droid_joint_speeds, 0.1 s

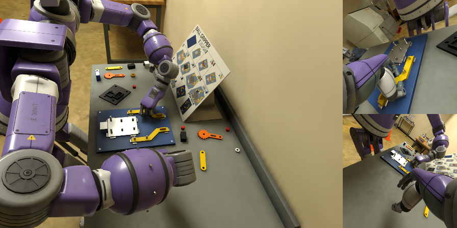R joints 103 92 -103 109 121 -68 -91, 303 -350 938, -1 -3 -100, -10 99 -3, 50, tips 15 14 125, 23 79 126, 7 80 125, -10 40 66. L joints 93 29 -105 97 112 -58 -80, 331 10 849, -3 1 -100, 72 69 -1, 7, tips 17 -31 107, 18 -62 108, 6 -45 62, -10 -43 56. Torso joints 476. Base. Camera 212 -702 1575, 22 68 -70, 97 -21 10

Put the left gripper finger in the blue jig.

[0.00, 0.00, 0.00, 0.00, 0.00, 0.00, 0.00, 0.48, 0.000, 0.000, 0.000, 0.000, 0.000, 0.000, 0.000, 0.000, 0.000, 0.000, 0.000, 0.000, -0.03, -0.08, 0.03, -0.13, 0.07, -0.09, -0.12, 1.00, 0.000, 0.000, 0.000, 0.000, 0.000, 0.000, 0.000, 0.000, 0.000, 0.000, 0.000, 0.000, 0.000, 0.000, 0.000, 0.00]
